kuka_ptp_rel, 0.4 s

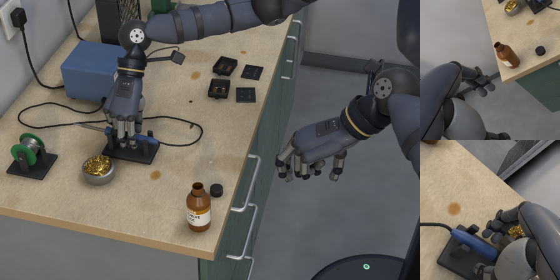R joints 18 41 -4 67 73 -69 -65, 529 -429 51, 0 0 -100, 70 72 0, 36, tips 15 21 124, 24 72 125, 6 73 125, -10 40 61, -22 40 54. L joints 55 26 -83 132 27 -87 62, 360 -20 203, 0 0 -100, -82 58 0, 62, tips 15 -8 125, 23 -85 126, 6 -85 126, -10 -40 66, -21 -39 60. Torso joints 857. Camera 861 527 941, -36 -65 -67, -87 49 -1

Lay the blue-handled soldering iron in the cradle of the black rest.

R: PTP_REL {A1 -0.07, A2 0.20, A3 0.07, A4 0.51, A5 0.02, A6 -0.22, A7 0.42}
R: GRIP(37.2)
R: SET_ring({ring_x 0.0, ring_y -0.5, ring_z 1.5})
R: SET_little({little_x 0.5, little_y -0.9, little_z 4.7})
L: GRIP(62.1)
